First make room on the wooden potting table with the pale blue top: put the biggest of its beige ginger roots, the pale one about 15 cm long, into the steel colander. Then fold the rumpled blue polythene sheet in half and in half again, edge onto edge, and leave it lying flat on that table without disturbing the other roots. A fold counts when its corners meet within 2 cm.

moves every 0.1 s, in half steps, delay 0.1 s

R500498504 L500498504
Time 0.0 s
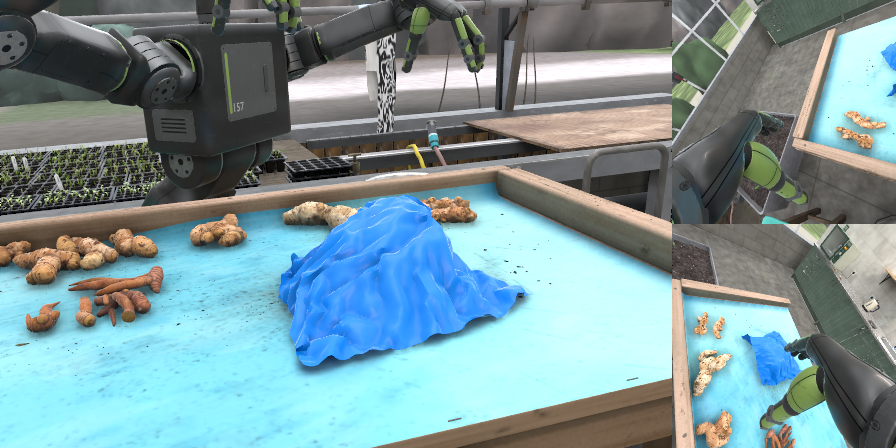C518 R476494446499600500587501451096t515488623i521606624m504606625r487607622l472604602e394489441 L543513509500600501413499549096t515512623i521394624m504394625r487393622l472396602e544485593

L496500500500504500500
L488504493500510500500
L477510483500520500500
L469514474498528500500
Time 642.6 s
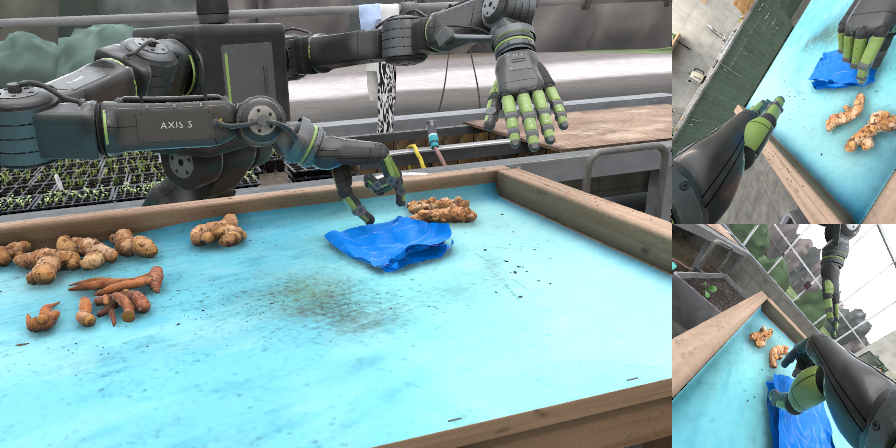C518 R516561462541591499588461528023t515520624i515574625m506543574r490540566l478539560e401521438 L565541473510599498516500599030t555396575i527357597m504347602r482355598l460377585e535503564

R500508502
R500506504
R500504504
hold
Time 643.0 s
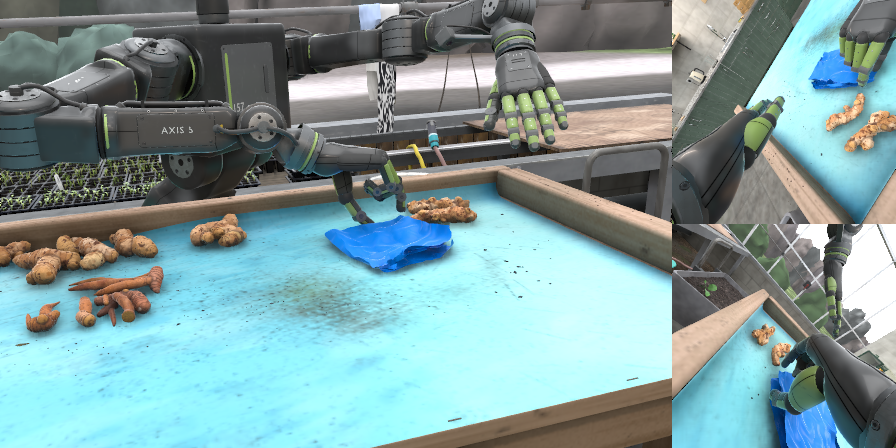C518 R516562462541591499588461528023t514521624i515574625m506543574r490540566l478539560e401521438 L565541473510599498516500599030t555396575i527357597m504347602r482355598l460377585e535503564

Rt501499500
Rt501498500
hold
R498500504500502498500t501498501
R496500506
R492500508502504498500
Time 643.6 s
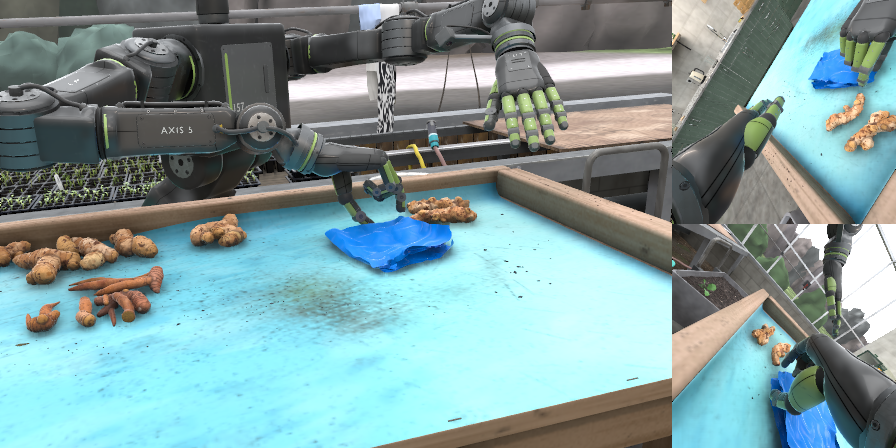C518 R515562462541591498588461527023t514521624i515574625m506543574r490540566l478539560e401522438 L565541473510599498516500599030t555396575i527357597m504347602r482355598l460377585e535503564

R489500509t502497500
R487500511
R487500509
R489500509t502496501
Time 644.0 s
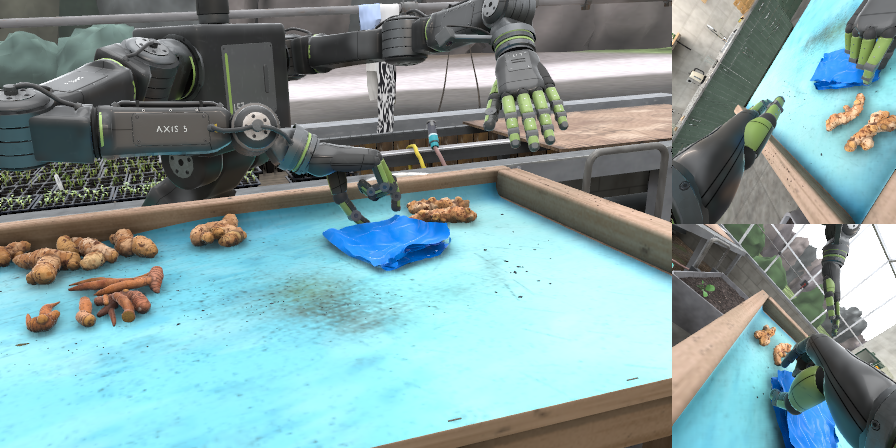C518 R513562464542591498588460525022t515521624i515574625m506543574r490540566l478539560e399521438 L565541473510599498516500599030t555396575i527357597m504347602r482355598l460377585e535503564

R489500511
R489500509
R492502508t502495501
hold
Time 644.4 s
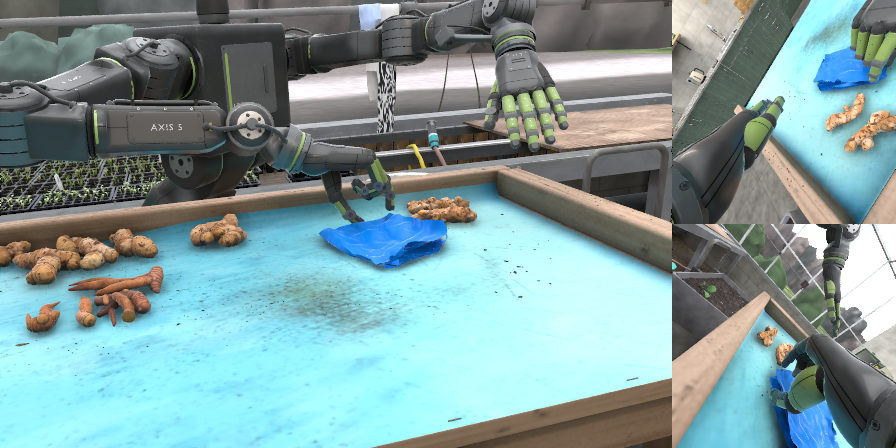C518 R511562465542591498588460525022t515522624i515574625m506543574r490540566l478539560e397521439 L565541473510599498516500599030t555396575i527357597m504347602r482355598l460377585e535503564

hold
R498500504500500500500t503493500
hold
hold
Rt502494501
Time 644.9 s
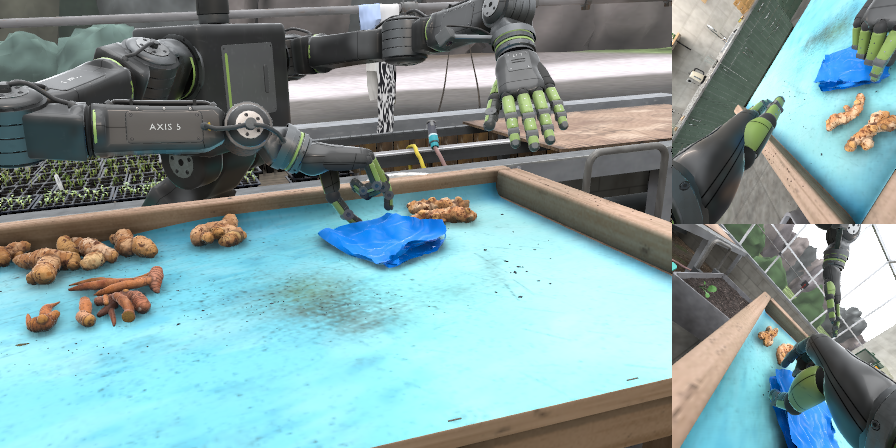C518 R511562465542591498588460525023t516520624i515574625m506543574r490540566l478539560e397520439 L565541473510599498516500599030t555396575i527357597m504347602r482355598l460377585e535503564

Rt502490501i500503501
R500502504498498504500
R502502504498496508500t502489500
R504504504497496510500t501490500
R504504504497496512500t501490500
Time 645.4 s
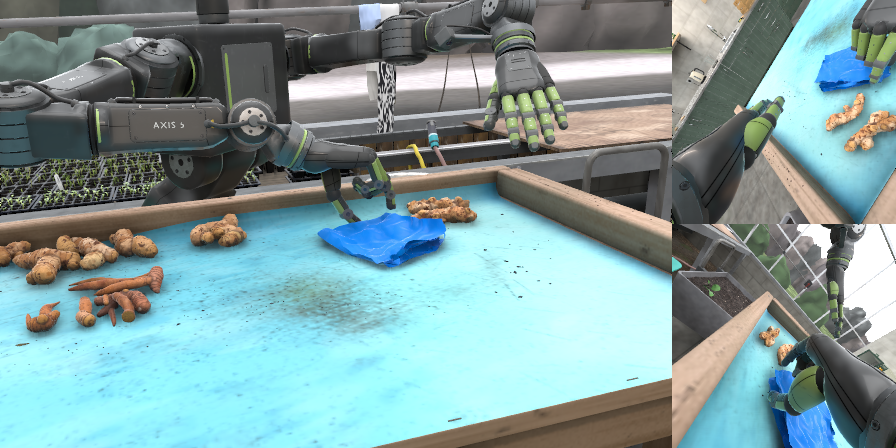C518 R512562465539592498589463528028t516517624i515577626m506543574r490540566l478539560e398520438 L565541473510599498516500599030t555396575i527357597m504347602r482355598l460377585e535503564

R504504504497494514500
R504504504497494514500
R504504504495494514500t500493501
R502506504495496514500
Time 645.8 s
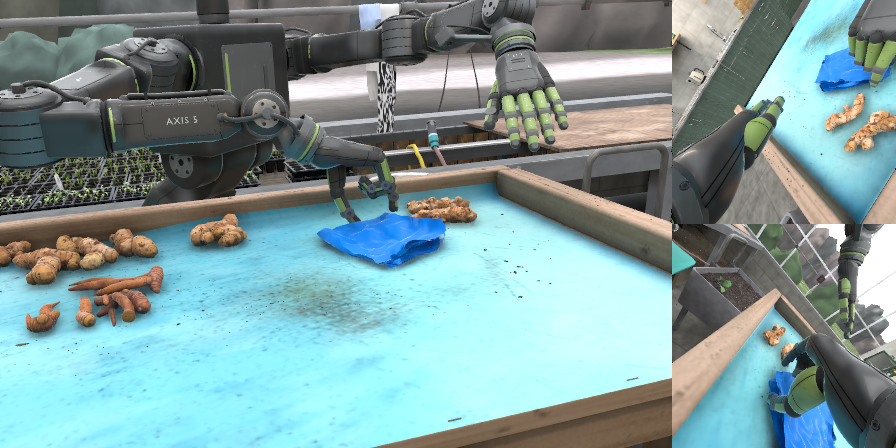C518 R512563466530595497590472532030t516515624i515577626m506543574r490540566l478539560e402521438 L565541473510599498516500599030t555396575i527357597m504347602r482355598l460377585e535503564

R502506504495498514500
R502506504495500514500t499495500
R502506502495500514500
R500506502495500514500
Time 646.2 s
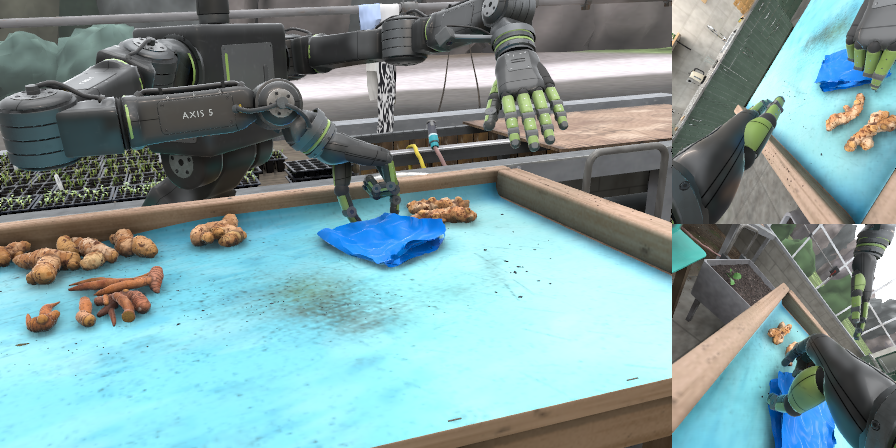C518 R513563466521598494592482534030t516515625i515577626m506543574r490540566l478539560e408522437 L565541473510599498516500599030t555396575i527357597m504347602r482355598l460377585e535503564

R500504502495500514500t499496500
R500504502495500512500
R500502502t500497500
Rt500498500
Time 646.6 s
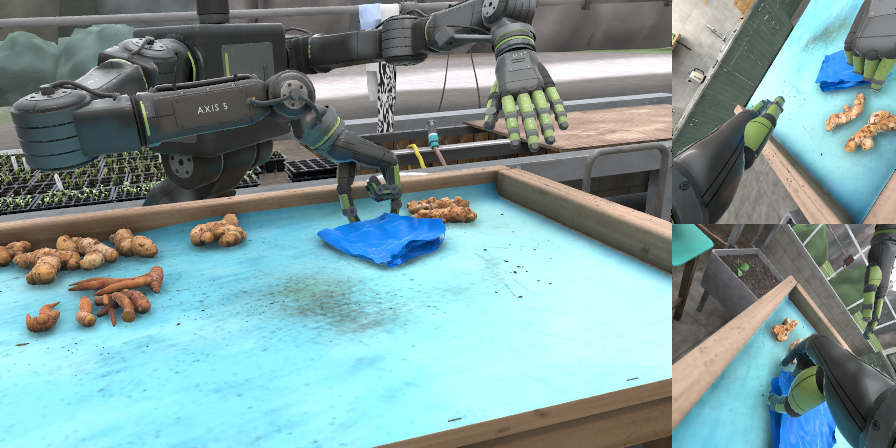C518 R513564466512599490593492535031t515514624i515577626m506543574r490540566l478539560e412522436 L565541473510599498516500599030t555396575i527357597m504347602r482355598l460377585e535503564

Rt500499501
hold
Rt500503500i500494499
R498502500t500505500
R496502500i499494500
R494502500t500506499
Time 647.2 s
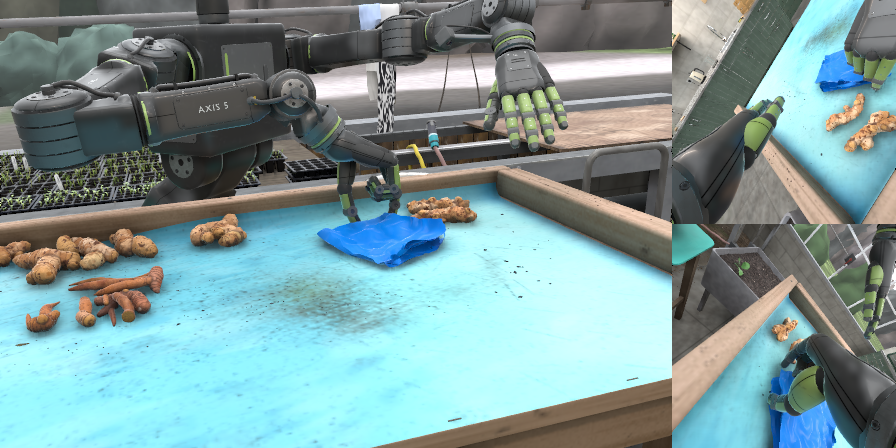C518 R513564466512599490593492535027t515515625i516572625m506543574r490540566l478539560e413522436 L565541473510599498516500599030t555396575i527357597m504347602r482355598l460377585e535503564

R494502500t500506499i500498500
R494502500500500498500t500505500
R496500502t500504500
R496500502t500502500i500497500l501500499
